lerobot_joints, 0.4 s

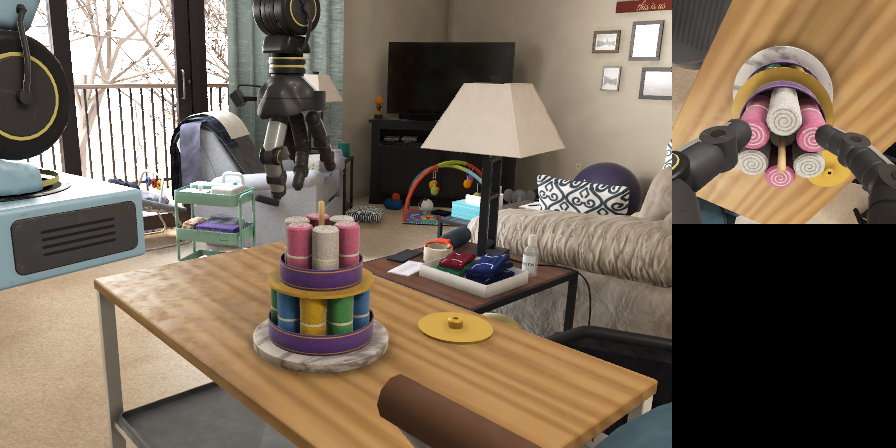R joints -10 14 -13 131 5 35 -27, 526 -16 289, 0 0 -100, 94 34 0, 56, tips 0 -41 176, 30 125 157, 0 38 178, -30 125 157. Torso joints 553. Camera -226 -736 473, 75 61 -24, 64 -77 1
{"j1.pos": -9.7, "j2.pos": 14.4, "j3.pos": -12.7, "j4.pos": 130.5, "j5.pos": 5.0, "j6.pos": 35.5, "j7.pos": -26.8, "grip.pos": 37, "thumb_x.pos": 0.0, "thumb_y.pos": -40.9, "thumb_z.pos": 176.0, "index_x.pos": 30.3, "index_y.pos": 124.8, "index_z.pos": 156.9, "middle_x.pos": 0.0, "middle_y.pos": 38.2, "middle_z.pos": 178.0, "ring_x.pos": -30.3, "ring_y.pos": 124.5, "ring_z.pos": 157.1, "t1.pos": 552.9}

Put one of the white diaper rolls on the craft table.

{"j1.pos": -9.3, "j2.pos": 16.0, "j3.pos": -12.4, "j4.pos": 130.8, "j5.pos": 5.8, "j6.pos": 33.5, "j7.pos": -27.2, "grip.pos": 35, "thumb_x.pos": 0.0, "thumb_y.pos": -40.7, "thumb_z.pos": 176.1, "index_x.pos": 30.3, "index_y.pos": 124.7, "index_z.pos": 156.9, "middle_x.pos": 0.0, "middle_y.pos": 37.7, "middle_z.pos": 178.0, "ring_x.pos": -30.3, "ring_y.pos": 124.8, "ring_z.pos": 156.9, "t1.pos": 552.8}
